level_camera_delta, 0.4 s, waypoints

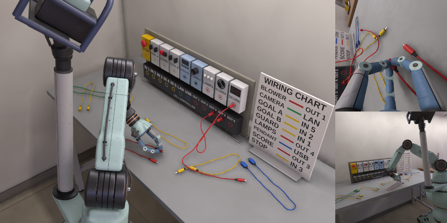R -45 1007 1114, 66 63 -41, -53 78 34, 5, tips 0 -8 143, 11 2 144, -12 2 144. Base. Camera 1044, 0 59 81, 100 1 0

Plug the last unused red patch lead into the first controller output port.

R514469539507475502495t500502500i486496492m516495491 B500500500
